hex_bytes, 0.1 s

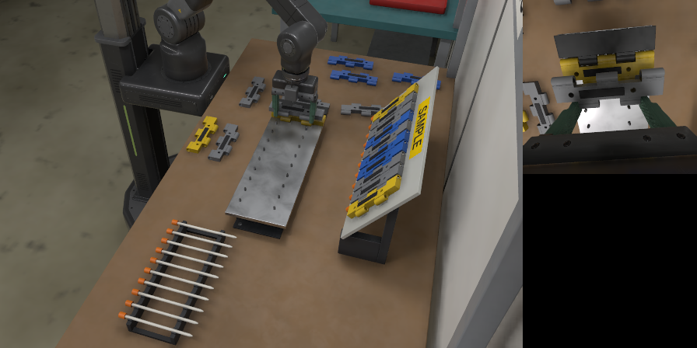R 77 899 1133, 0 100 1, 95 0 -31, 89. Base. Camera 1009, -1 70 71, 100 1 0

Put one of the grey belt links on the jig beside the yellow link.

7C78058338017FD80E4DF800800800
